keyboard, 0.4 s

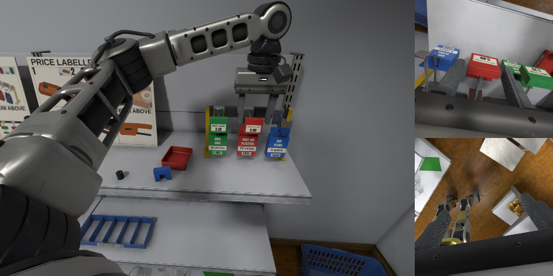R 518 134 -74, 0 100 0, 76 0 -65, 110. L 120 200 413, 0 100 3, -100 0 6, 58. Base. Head 41 32. Camera 378, 0 53 85, 100 0 0

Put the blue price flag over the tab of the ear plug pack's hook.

L> d1 r37
